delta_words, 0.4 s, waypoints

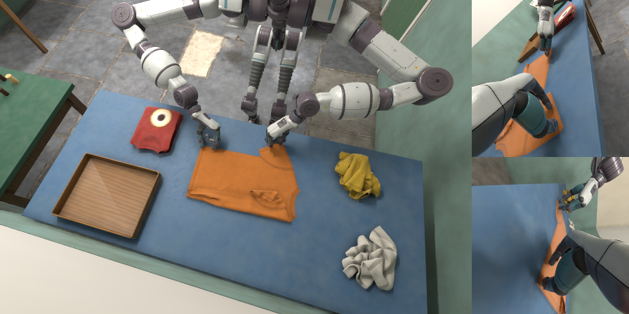R -154 1027 506, -15 71 -69, 97 -3 -23, 18, tips 21 32 153, 23 85 155, 9 54 93. L 172 1025 512, 6 97 -23, 95 2 31, 13, tips 22 -35 152, 23 -82 154, 9 -54 92. Base. Camera 1053, -2 92 40, 100 2 0

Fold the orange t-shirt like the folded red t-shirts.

R right 1 down 8 open 1t500500500i500501500m500499500 L down 9 open 5t499504501i500497500m500500501 B500500500
